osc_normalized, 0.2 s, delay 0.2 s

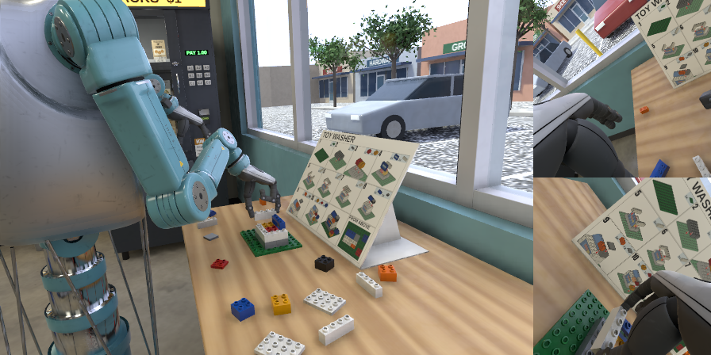R 452 -145 76, -6 -14 -99, 91 -41 0, 38, tips 16 10 124, 15 83 125, 6 45 63. L 397 104 242, 0 0 -100, -100 0 0, 96, tips 15 12 123, 21 -106 124, 4 -106 125. Base. Camera -122 -809 385, 64 73 -24, 74 -67 -7

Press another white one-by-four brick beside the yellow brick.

[-0.001, 0.003, -0.006, 0.000, 0.000, 0.000, 0.52, 0.000, 0.000, 0.000, 0.000, 0.000, 0.000, 0.000, 0.000, 0.000, 0.000, 0.000, 0.000, 0.000, 0.000, 0.000, -1.00, 0.000, 0.000, 0.000, 0.000, 0.000, 0.000, 0.000, 0.000, 0.000, 0.000, 0.000, 0.000]
